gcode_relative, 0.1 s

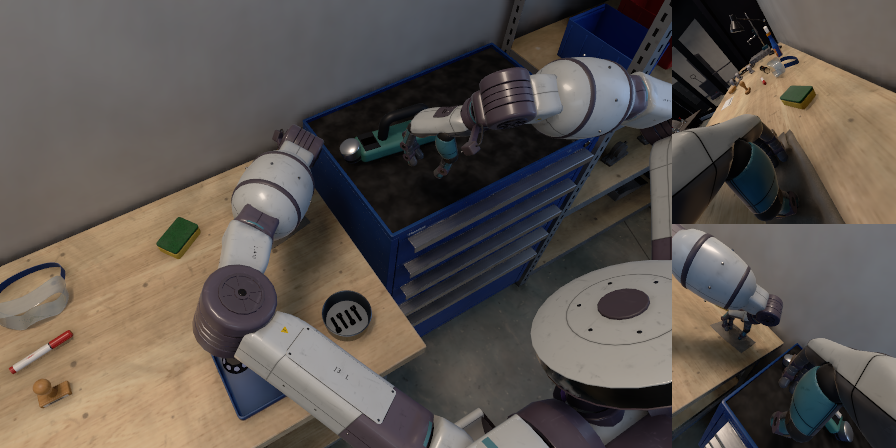R 649 -51 250, 0 0 -100, 94 33 0, 41, tips 21 28 153, 30 88 154, 6 89 154. L 841 272 21, 0 0 -100, 13 -99 0, 51, tips 21 -22 153, 30 -93 154, 6 -93 154. Camera 121 438 1032, 51 -26 -82, -49 -87 -3

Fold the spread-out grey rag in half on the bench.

T1 G91 G1 X0.0 Y0.0 Z0.0 A0.0 B0.0 C0.0 S40.9
T2 G91 G1 X-0.2 Y-0.2 Z-1.9 A0.0 B0.0 C0.0 S50.4
